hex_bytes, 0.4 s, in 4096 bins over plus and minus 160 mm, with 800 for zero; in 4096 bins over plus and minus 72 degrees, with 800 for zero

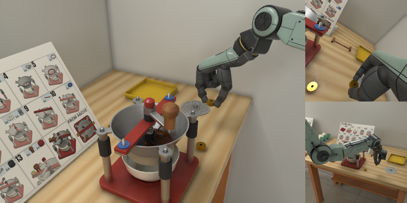R 161 379 667, 0 100 -1, -74 0 67, 10, tips 20 35 148, 21 75 150, 8 54 75, -14 52 67. Base. Camera 482, -1 50 87, 100 2 0

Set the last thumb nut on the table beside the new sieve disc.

6F67D8A95809803974FFF800800800800800800800800800800800800800800800
